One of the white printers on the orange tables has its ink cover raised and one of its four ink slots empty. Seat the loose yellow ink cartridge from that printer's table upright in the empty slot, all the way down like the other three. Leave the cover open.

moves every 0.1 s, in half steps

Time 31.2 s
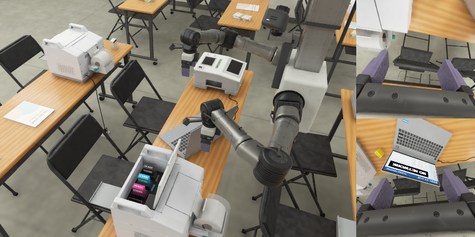C540 R519701582500600500533500594094e573681637 L537726478499600500533500594094e580683408

hold
R500494500 L500494500
R500482500e500482500 L500482500e500482500
R500464500e500464500 L500464500e500464500
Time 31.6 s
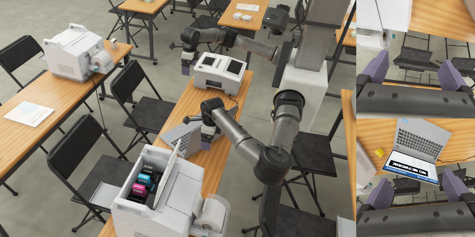C540 R519698582500600500533500594094e573680637 L537723478499600500533500594094e580681408

R499452498e500454500 L499452498e500454500
R500446500e500450497 L500448500e500452500
R500454500e499454498 L500454500e500456500
R500458500e500458500 L500458500e500456500
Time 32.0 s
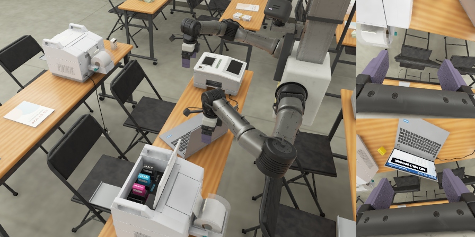C540 R519687582500600500533500594094e573669637 L537713478499600500533500594094e580671408

R500466500e498462501 L500464500e500460500
R500478500e500472503 L500478500e500470500
Le500488500
hold
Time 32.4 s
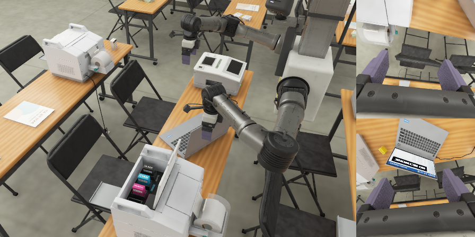C540 R519684582500600500533500594094e573664638 L537709478499600500533500594094e580665408

L500498500
hold
hold
B501500502
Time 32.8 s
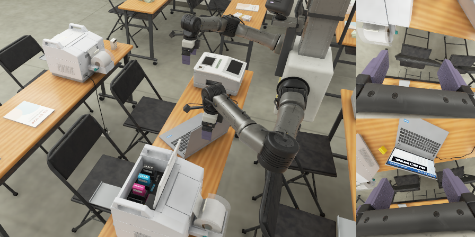C540 R519684582500600500533500594094e573664637 L537709478499600500533500594094e580665408

B502500506
B505500513
B507500521
B510500528
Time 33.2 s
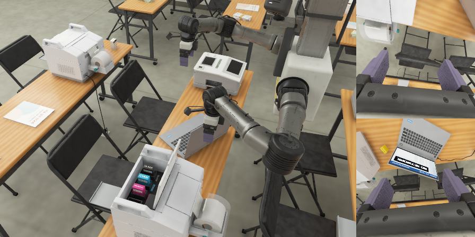C540 R515684577500600500529500596094e568664635 L538709473499600500529500596094e583665406

B513499535
B516498541
B519498547
B522498553
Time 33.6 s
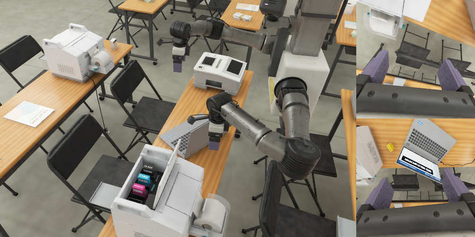C540 R505684562500600500516500599094e552664628 L542709462499600500516500599094e594665402

R499498498 B524496559
B526494564
B529493568
B531491572
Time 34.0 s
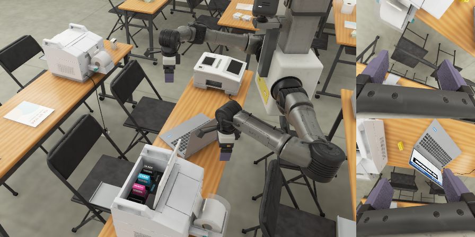C540 R493684539500600500497500600094e527664613 L549709449499600500496500600094e611665399

B532488576
B533485579
B534483581
B534480582
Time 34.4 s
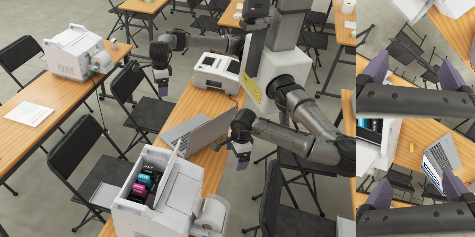C540 R485683513500600500473500596094e501664592 L560709438499600500473500596094e633665405

B533477584
B532475585
B531474585
B529472584
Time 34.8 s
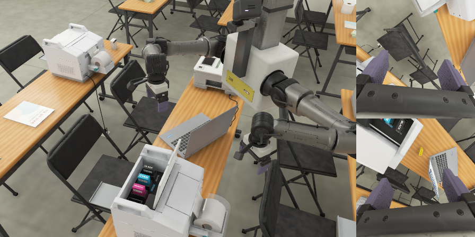C540 R483683488500600500449500586094e479664568 L575709434499600499449500586094e654665420

B526470583
B523470581
B520470578
B517471574
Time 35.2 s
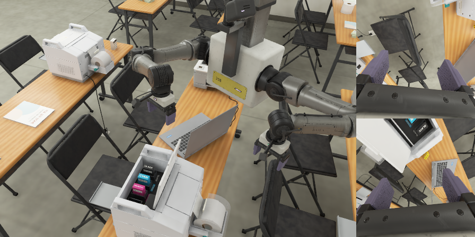C540 R489683469500600500430500572094e465664545 L591709439499600499430500572094e671665443

B515472572
B512474568
B509476563
B507478558
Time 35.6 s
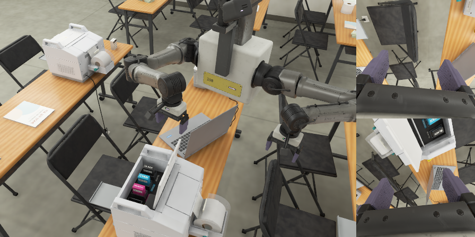C540 R500683456500600500417500556094e460664525 L606709447499600499417500556094e683665468

B506480552
B504482546
B502485540
B502488533
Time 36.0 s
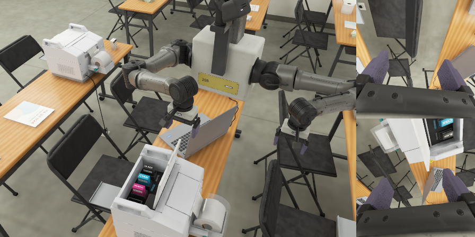C540 R509684451500600500411500545094e461664513 L615709456500600499410500545094e689665488

B502490526
B501493519
B500496513
hold
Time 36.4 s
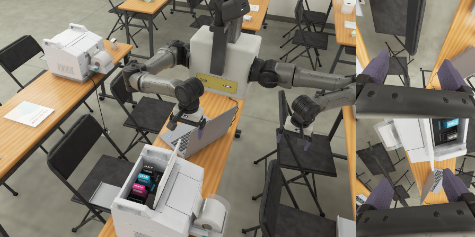C540 R513683449500600500408500540094e462664507 L618709460500600499408500540094e691665497

hold
hold
hold
hold
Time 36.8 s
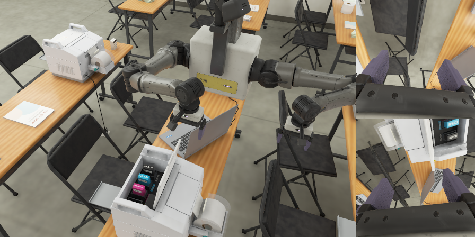C540 R513683449500600500408500540094e462664507 L619709460500600499408500540094e691665497

hold
R498510520500508500468e481496511
R495524541500516500500e460490524
R490538566500526500500e443484538
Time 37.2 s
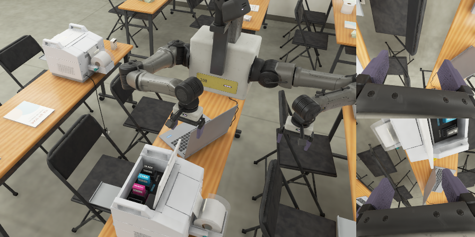C540 R512687455500600500412500547087e458663510 L619709460500600499408500540094e691665497

R489548583500534500500e434496543
R488554591502536499500e435514541
R491554591502538499500
R492556593502538499500
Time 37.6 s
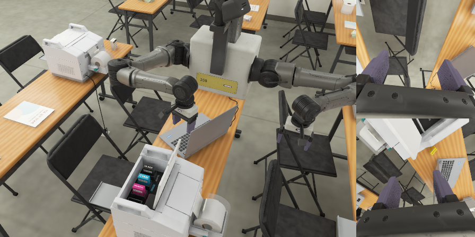C540 R510698474500600500428500569062e444664518 L619709460500600499408500540094e691665497

R490552594502538499500
R489554593503538500500
R488560588501538502500
R490568581500538500500
